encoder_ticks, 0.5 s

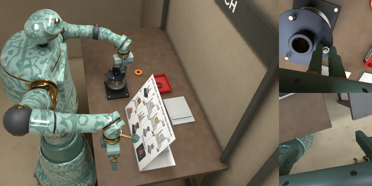R joints 12 129 -17 115 148 -82 33, 330 -465 320, 1 0 -100, 0 -100 0, 110. L joints 60 38 -56 113 123 -141 -143, 423 182 161, 0 0 -100, 99 16 0, 12. Torso joints 390. Base. Camera 322 -1011 1290, 12 66 -74, 99 -12 5
2185,3519,1860,3355,3729,1116,2428,110,2727,2478,1415,3329,3445,443,417,12,390,0,0,2048

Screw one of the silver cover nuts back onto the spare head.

2185,3519,1860,3355,3728,1116,2428,110,2724,2476,1420,3329,3446,439,388,27,390,0,0,2048
